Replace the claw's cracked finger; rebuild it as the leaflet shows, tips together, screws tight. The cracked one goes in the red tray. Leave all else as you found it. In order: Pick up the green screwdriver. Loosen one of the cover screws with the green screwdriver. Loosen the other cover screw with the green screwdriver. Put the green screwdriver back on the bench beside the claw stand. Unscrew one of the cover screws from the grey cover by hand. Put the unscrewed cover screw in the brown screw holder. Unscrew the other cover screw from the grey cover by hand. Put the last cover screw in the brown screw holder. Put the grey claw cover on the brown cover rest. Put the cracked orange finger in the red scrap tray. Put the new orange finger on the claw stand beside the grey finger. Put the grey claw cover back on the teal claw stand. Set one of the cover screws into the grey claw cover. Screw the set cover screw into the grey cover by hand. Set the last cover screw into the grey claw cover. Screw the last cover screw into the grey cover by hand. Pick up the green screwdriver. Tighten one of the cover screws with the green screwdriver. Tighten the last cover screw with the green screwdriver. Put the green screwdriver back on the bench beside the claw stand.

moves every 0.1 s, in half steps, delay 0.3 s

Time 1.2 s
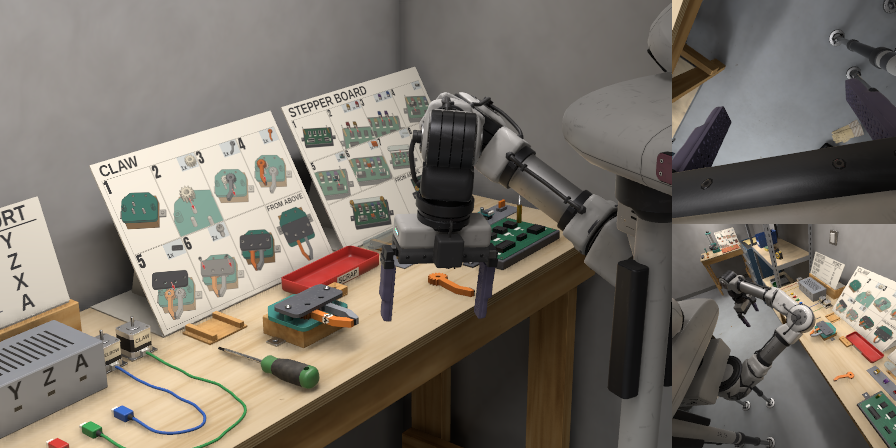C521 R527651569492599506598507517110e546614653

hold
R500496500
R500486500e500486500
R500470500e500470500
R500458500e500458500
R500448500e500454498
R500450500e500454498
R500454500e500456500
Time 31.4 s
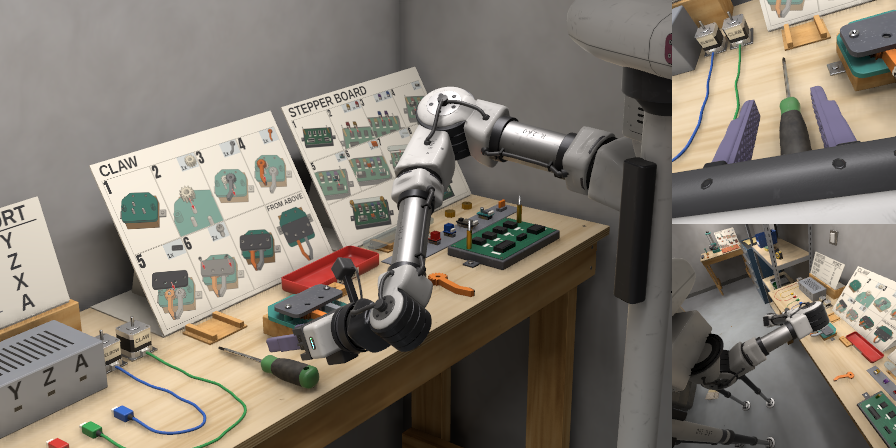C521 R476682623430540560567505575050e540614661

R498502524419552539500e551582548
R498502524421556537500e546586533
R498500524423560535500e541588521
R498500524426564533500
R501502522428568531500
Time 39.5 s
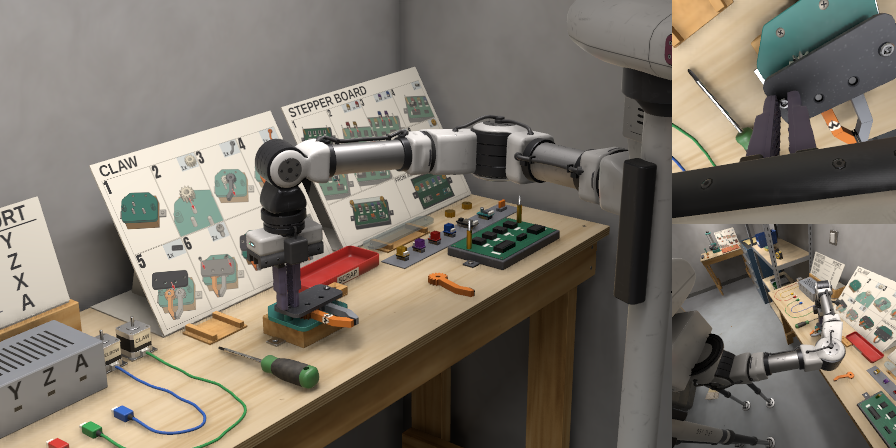C521 R476685652500600501585500553009e562631681

R500500500500386500510
R500500500500430500508e500498500
R500500500500474500500
hold
hold
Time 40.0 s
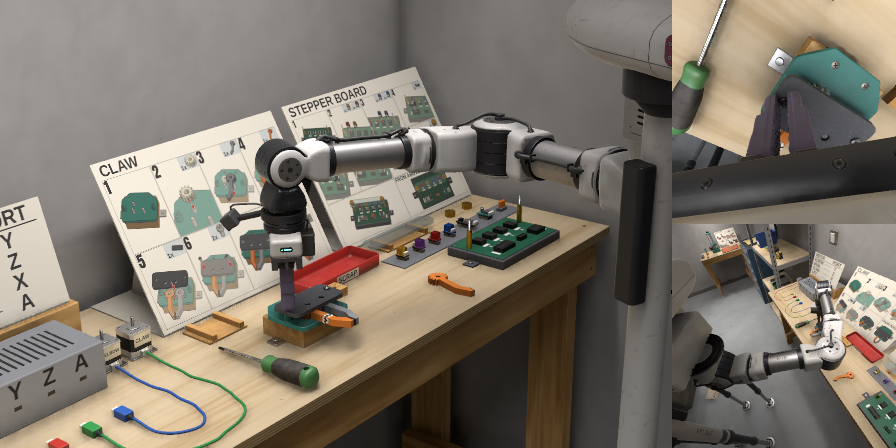C521 R476685652500600500485500599009e562630681

hold
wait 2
R500500500500550500500
R500500500498600500500e500504500
R500500500498620500500
R500500500500620500500e500502500
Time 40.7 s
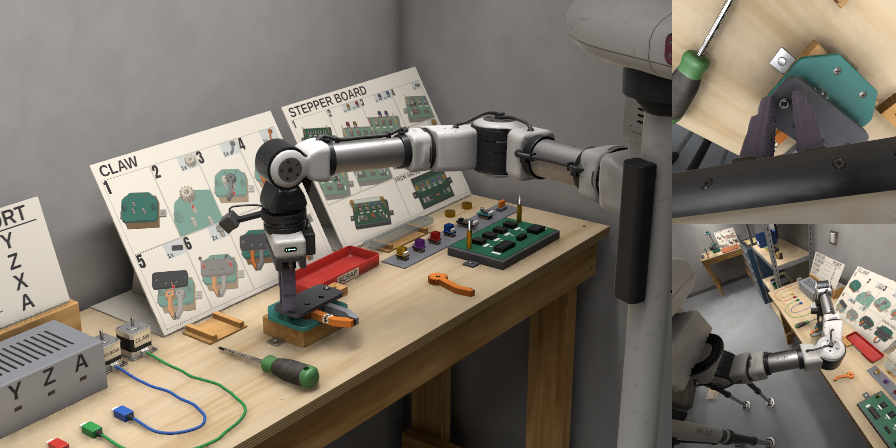C521 R476685652500600500484500599017e562630681

R500502500500620500500
R500500500500622500500e500504500
R500500500500622500500
R500498500500620498500e496502498
R500500500500620498500
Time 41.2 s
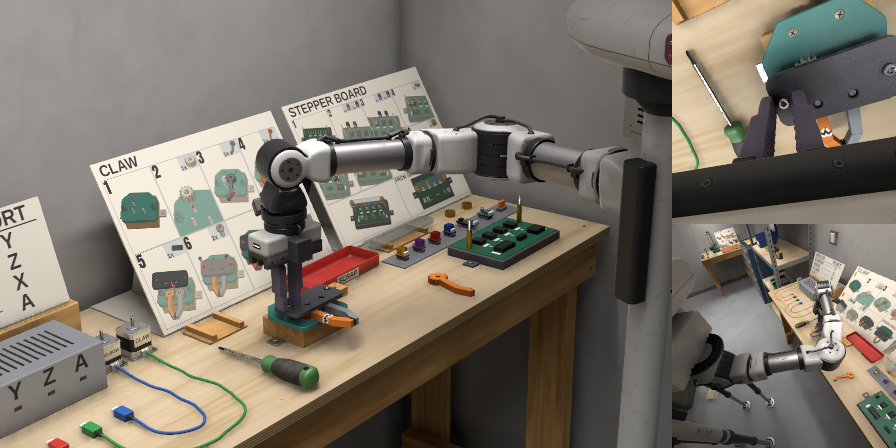C521 R477685652500600500581500559017e562631681

R500500500500622500500e500502500
R500500500500622500500
R500500500500620500500
R500502500500620500500e502506500
R500500500498620500500
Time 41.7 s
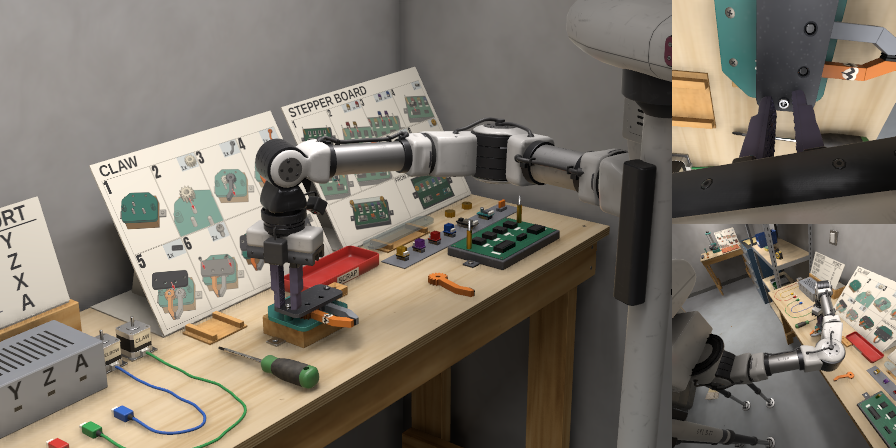C521 R476685652500600500588500452017e562633681

R500498500498622500500
R500500500500622500500e498508498
R500502500500620498500
R500500500500620500500e498508498
R500500500500620500500
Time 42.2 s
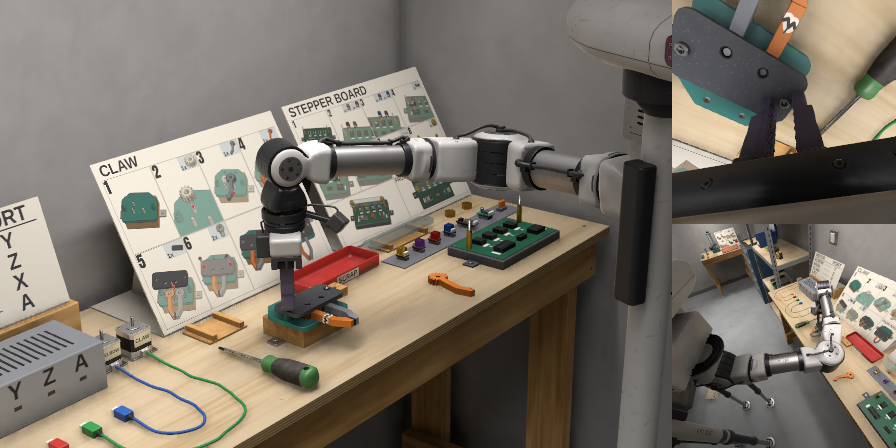C521 R476685652500600500506500400017e562635681

R500500500500620500500e498508498
R500502500498622500500
R500500500500622500500e500510498
R500500500500620500500
R500500500500620500500e500510498
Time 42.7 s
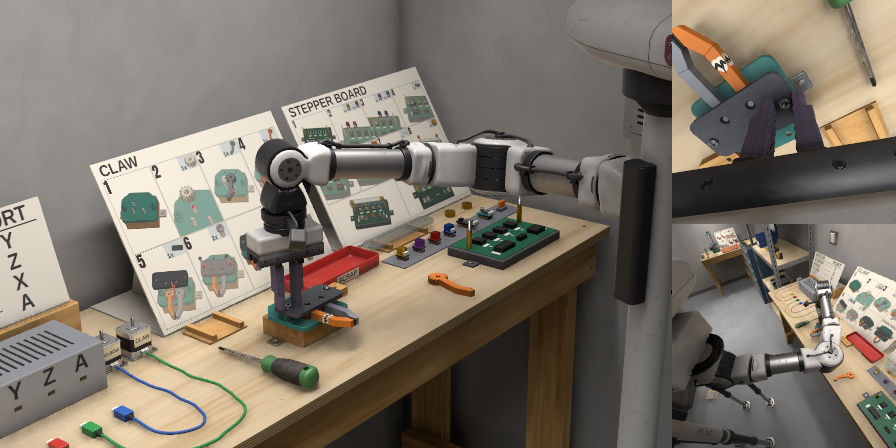C521 R476685652500600500408500461017e561638680

R500500500500622500500
R500500500500614500483
R500500500500570500500
R500500500500526500500
R500500500
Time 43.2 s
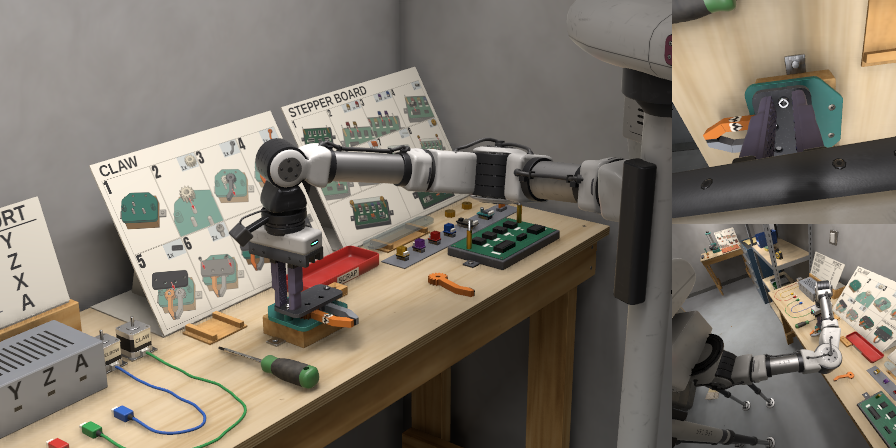C521 R476685652500600500425500566017e561641679

hold
hold
hold
hold
R500500500500450500500e502486504
R500500500500400500500
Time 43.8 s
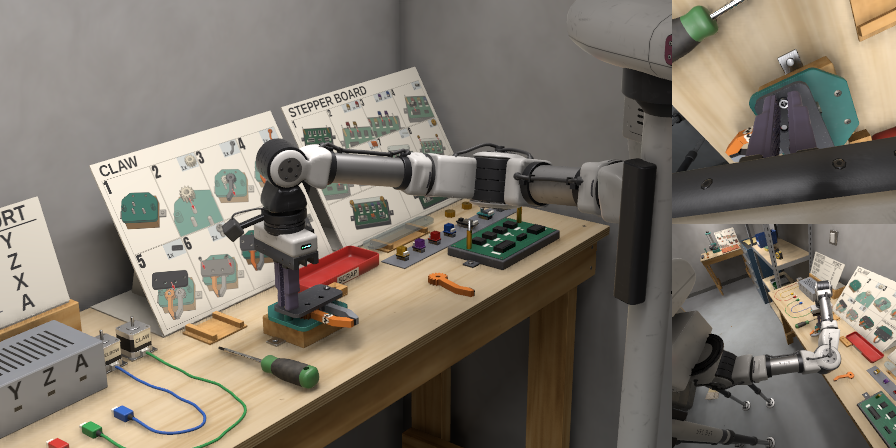C521 R476685652500600500440500580010e561643679

R500500500500380500500e500482504
R500500500500380500500
R500500500500380500500e502484504
R500500500500378500500
R500500500500378500500e504484504
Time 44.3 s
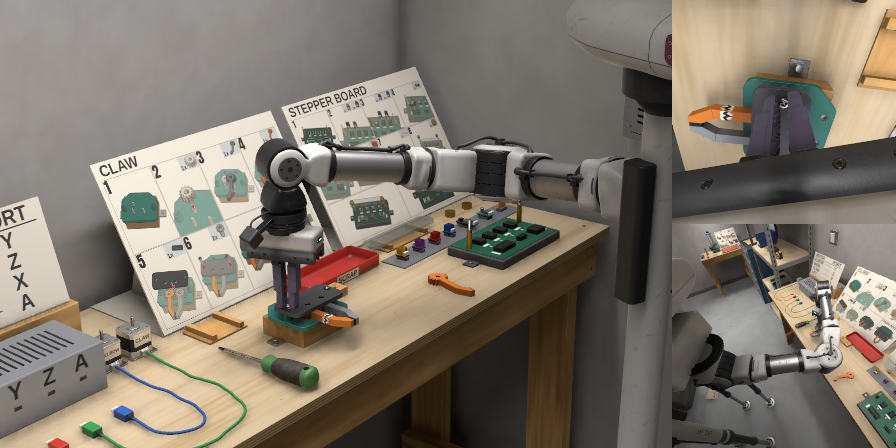C521 R476685652500600500406500534009e561640680

R500500500500380500500
R502500500500380500500
R502500500500378500500e500488502
R502500500502378500500
R502500500500380500500e502490502
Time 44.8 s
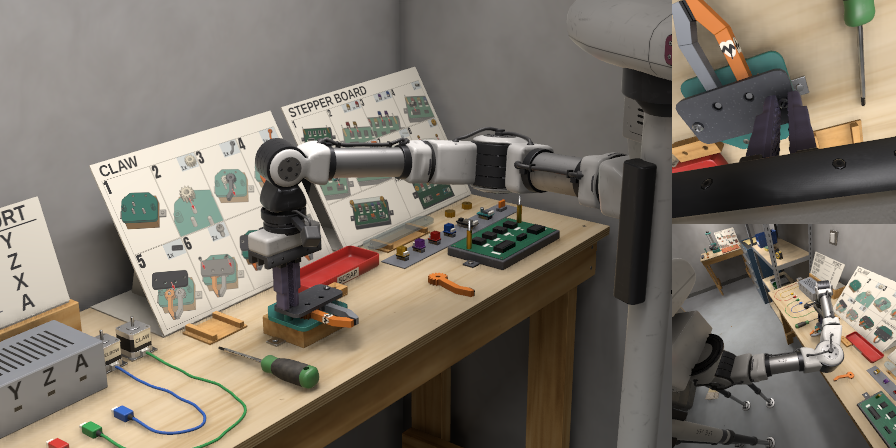C521 R476685652500600500437500423009e561637680

R502500500500380500500
R502500500500380500500e502490502
R502500500502378500500
R502500500502378500500e502488502
R502500500500380500500
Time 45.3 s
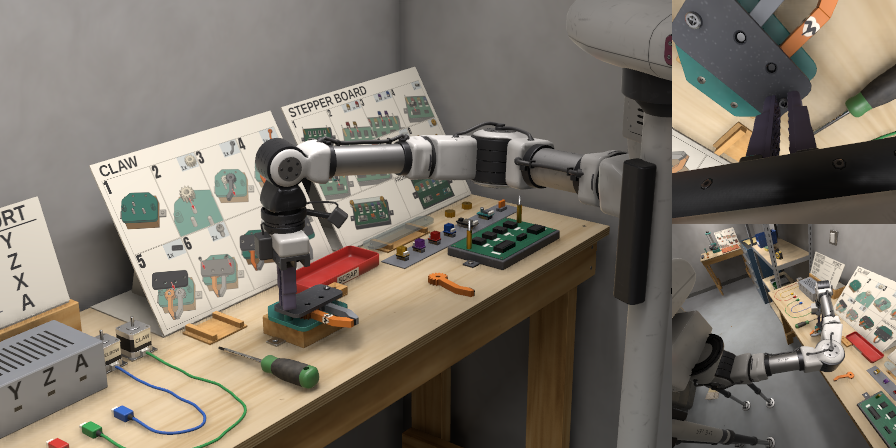C521 R476685652500600499542500409009e562634681

R502500500500380500500e498494500
R502500500500380500500
R500500500502378500500e498488500
R500500500502378500500
R500500500500380500500
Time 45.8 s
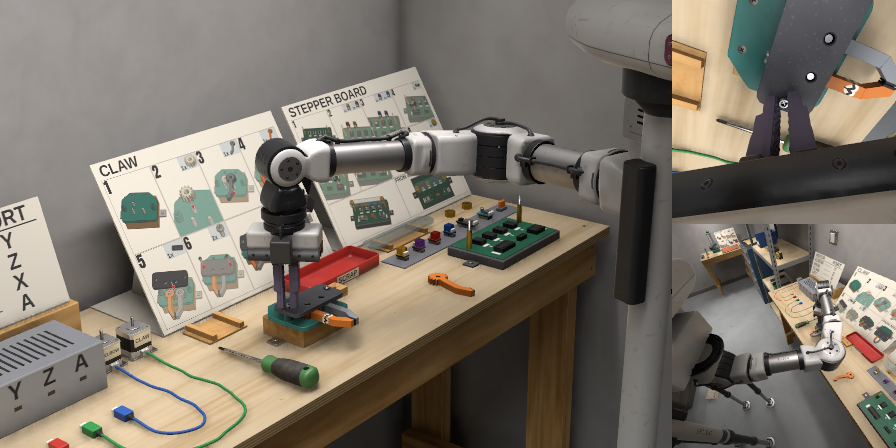C521 R476684652500600500599500488009e562632681

R500500500500380500500e504492502
R500500500500378500500
R500500500500378500500
R500500500500388500510e504494502
R500500500500430500508
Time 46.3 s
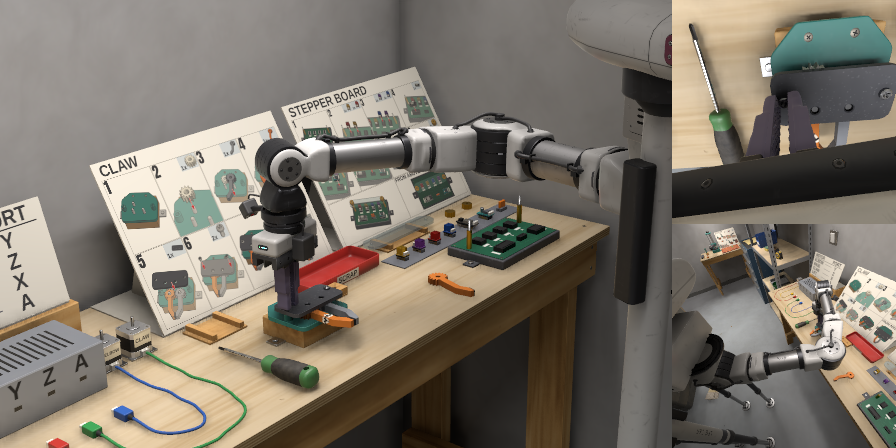C521 R477684652500600500544500590009e562630681

R500500500500474500500
hold
hold
hold
hold
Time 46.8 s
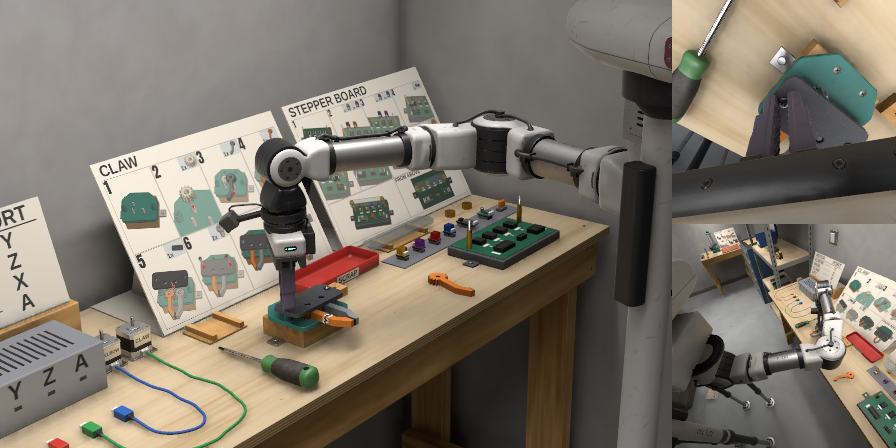C521 R476684652500600500480500598016e562629681

hold
R500500500500550500500
R500500500500600500500e500502500
R500500500500620500500
R500500500500620500500
R500500500500620500500e502508500
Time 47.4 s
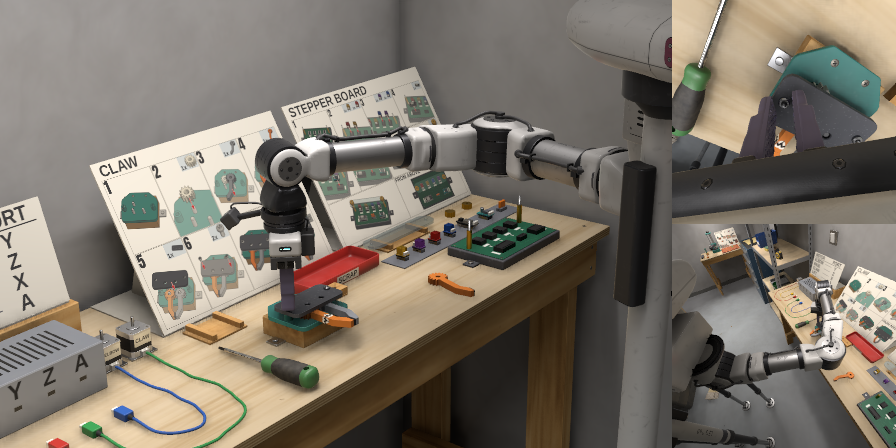C521 R477684652500600500505500600017e562630681

R500500500500620500500e500500500
R500500500500622500500
R500500500498622500500e500506500
R500500500498620500500
R500500502500620498500e502502500
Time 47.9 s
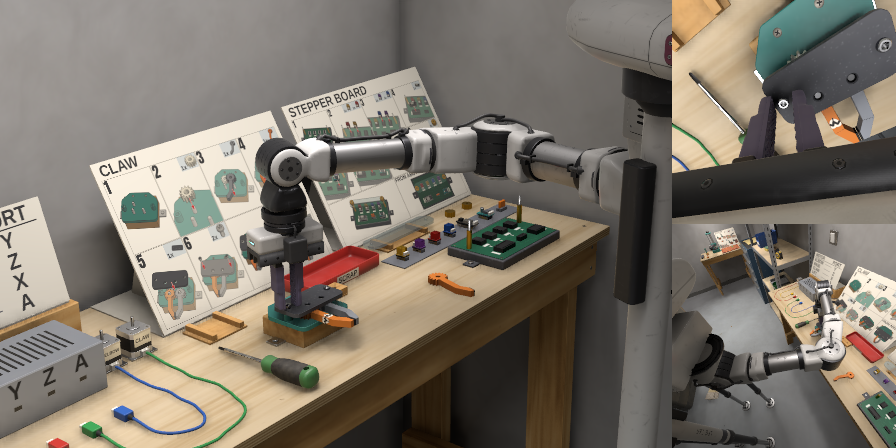C521 R477684652500600500592500539017e562631681

R500500500500620498500
R500500500500622500500
R500500500500622500500e502508500
R500500500500620500500
R500500500500620498500e498506498
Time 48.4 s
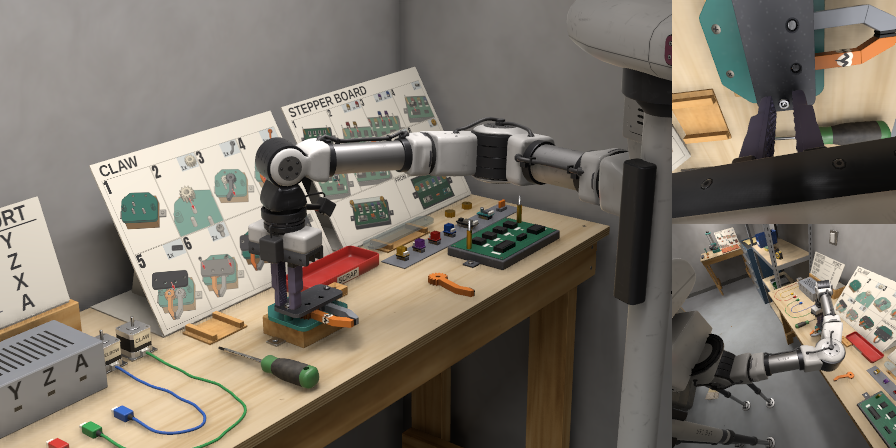C521 R477684652500600500575500434017e562632681

R500500498498620498500
R500500500500622500500e502506500
R500500500500622500500
R500500500500620500500e498508498
R500500500500620500500
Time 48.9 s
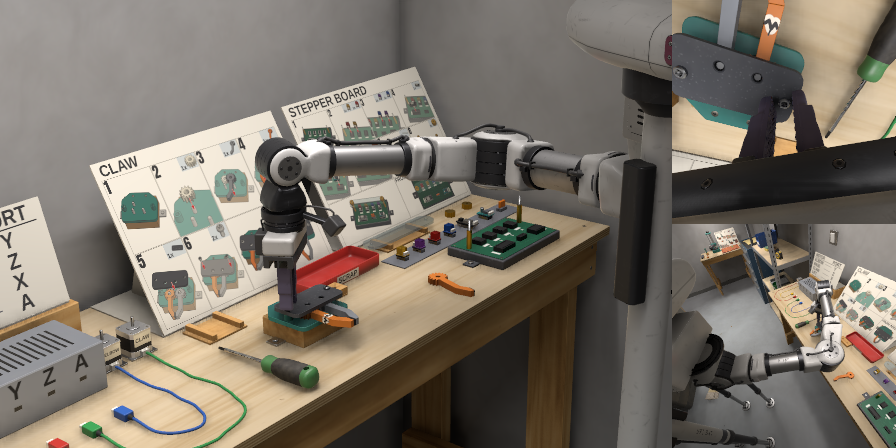C521 R477684652500600500473500404017e562635681

R500500500500620500500e500512498
R500500500498622500500
R500500500500622500500e498508498
R500502500500620500500
R500500500500620500500
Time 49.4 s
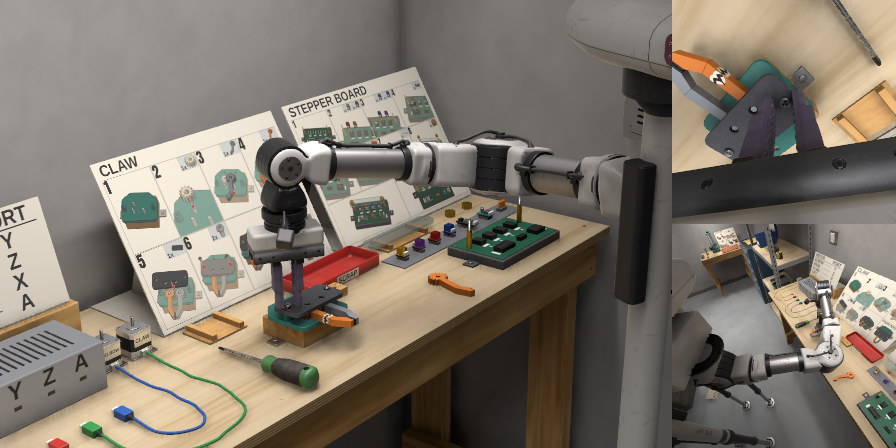C521 R477684652500600500404500472017e561638680

R500500500498612500483e496512496
R500500500500572500500
R500500500
R500500500500504500500
hold
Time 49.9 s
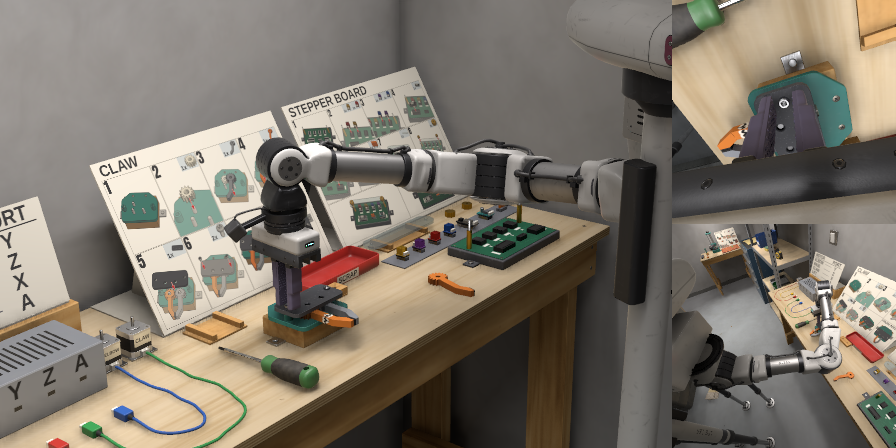C521 R476684652500600499431500573017e561642679

R500500500
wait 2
R500500500500450500500
R500500500500400500500e502486504
R500500500500380500500
R500500500500380500500e502482504
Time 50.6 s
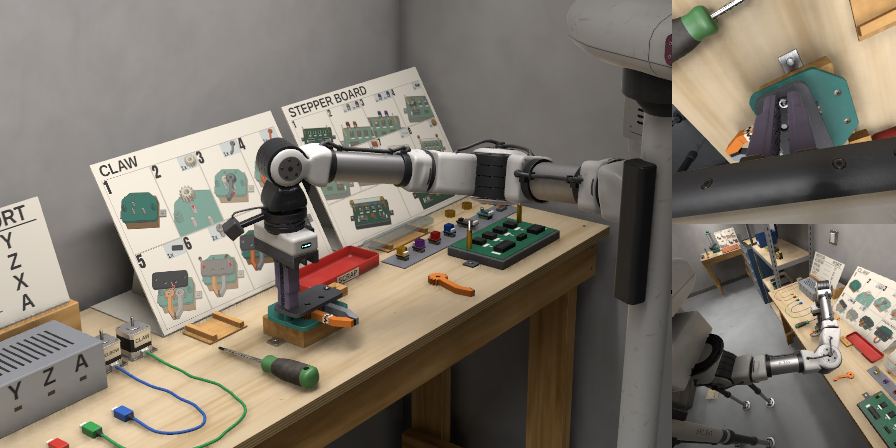C521 R476684652500600500440500580009e561642679

R500500500500380500500
R500500500500380500500
R500500500500378500500e500488502
R502500500500378500500
R502500500500380500500e500488502
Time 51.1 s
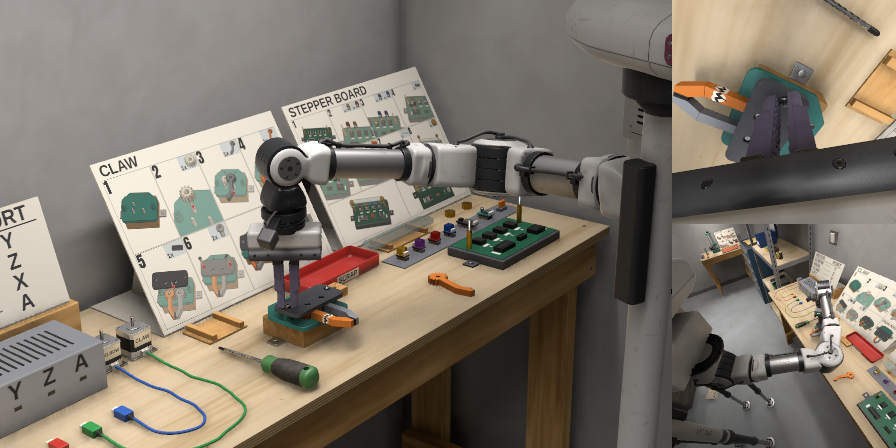C521 R476684652500600500400500501009e561638680

R502500500500380500500
R502500500500378500500e502490502
R502500500500378500500
R502500500500380500500e502488502
R502500500502380500500
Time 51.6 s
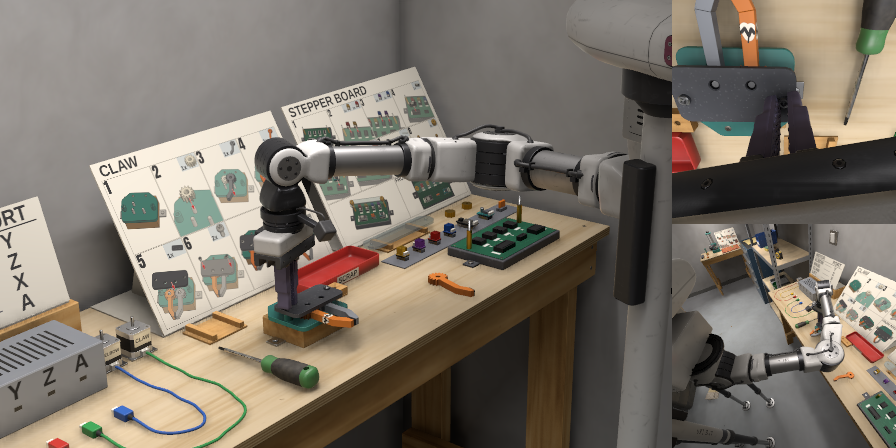C521 R476684652500600500466500406009e561635681

R502500500502380500500e502488502
R502500500500380500500
R502500500500378500500e502490502
R502500500500378500500
R502500500500380500500
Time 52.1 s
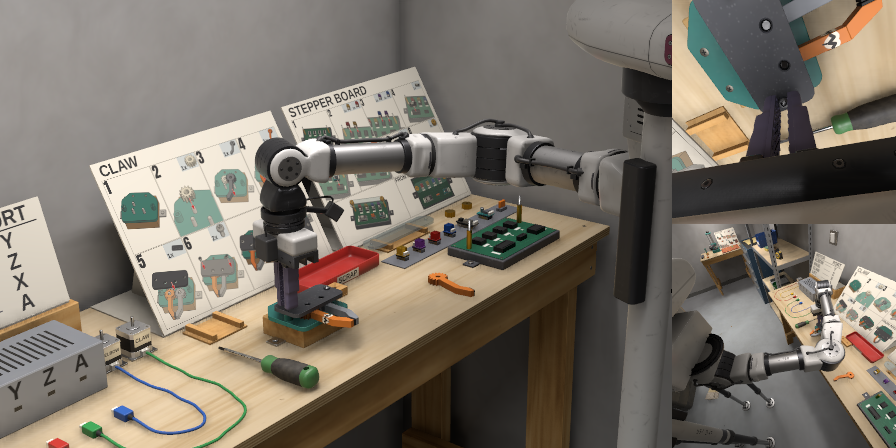C521 R476684652500600500570500428009e562633681

R502500500500380500500e498494500
R500500500500378500500
R500500500500378500500e500494500
R500500500500380502500
R500500500500380502500e502490502
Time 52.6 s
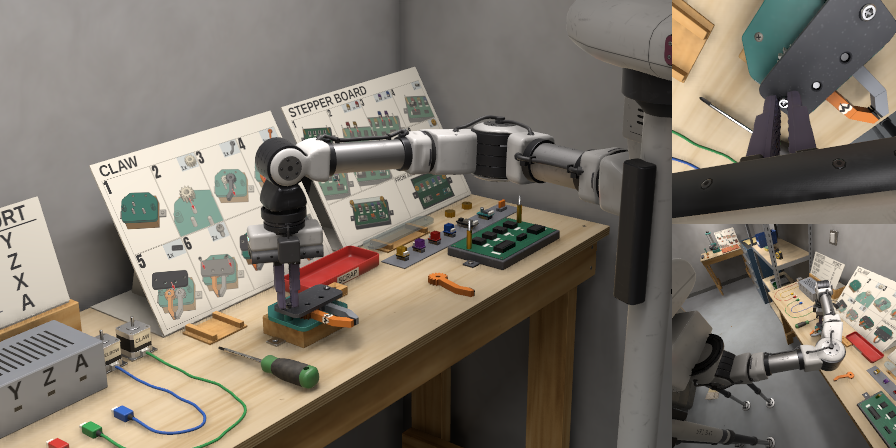C521 R476684652500600500595500532009e562631681

R500500500500380500500
R500500500500388500510
R500500500500428500508
hold
R500500500500496500500
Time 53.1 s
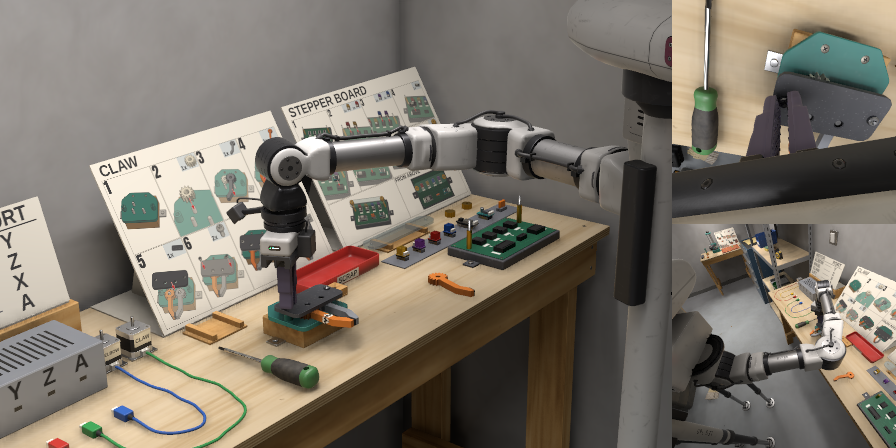C521 R477684652500600500512500599009e562629681

hold
hold
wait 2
R500500500500550500500e500494500
R500500500500600500500
R500500500500620500500e500504500
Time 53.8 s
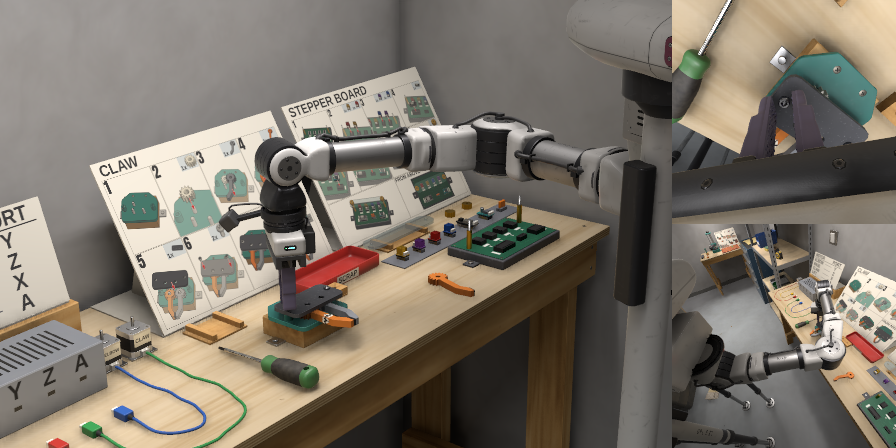C521 R477684652501600500480500598017e562630681

R500502500500620500500
R500498500500620500500e500504500
R500498500500620500500
R500500500500622500500e500502500
R500502500500622500500
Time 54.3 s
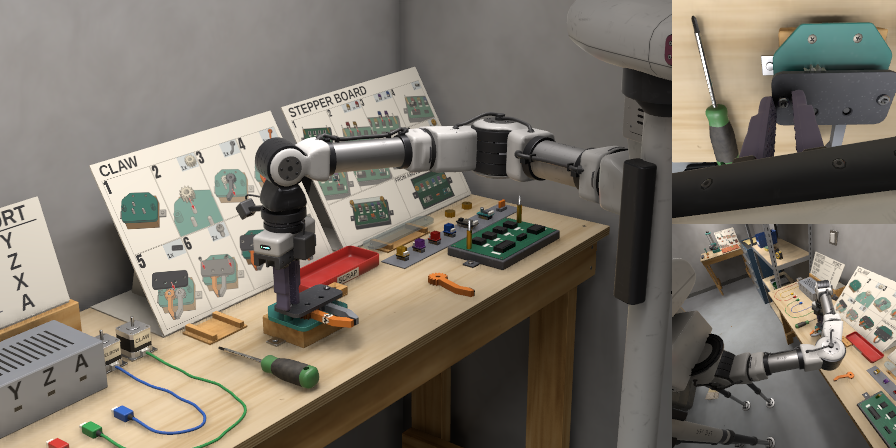C521 R476684652500600500557500582017e562631681

R500500500500620500500e500502500
R500500500500620500500
R500500500500622498500e498506498
R500500500498622498500
R500500500498620500500e500504500
